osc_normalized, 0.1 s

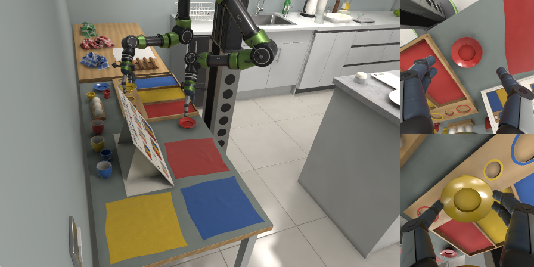R 427 -33 908, 0 0 -100, -43 -90 0, 87, tips 0 -53 146, 12 51 147, -12 51 147. L 150 253 917, 0 0 -100, 43 90 0, 113, tips 0 65 146, 12 -64 147, -12 -64 147. Base. Camera 504 1455 1685, -27 -76 -60, -96 28 8

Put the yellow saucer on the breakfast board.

[-0.002, 0.001, -0.062, 0.000, 0.000, 0.000, -0.14, 0.000, 0.000, 0.000, 0.000, 0.000, 0.000, 0.000, 0.000, 0.000, 0.000, 0.000, 0.000, 0.000, 0.000, 0.000, -0.78, 0.000, 0.000, 0.000, 0.000, 0.000, 0.000, 0.000, 0.000, 0.000, 0.000, 0.000, 0.000]
